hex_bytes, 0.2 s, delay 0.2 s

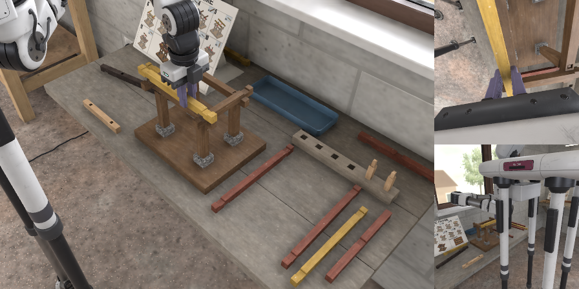R -78 680 821, 1 100 0, 72 0 69, 17. Base. Camera 925, -1 72 70, 100 1 0

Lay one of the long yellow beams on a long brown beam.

802806804800800800FF5800800800
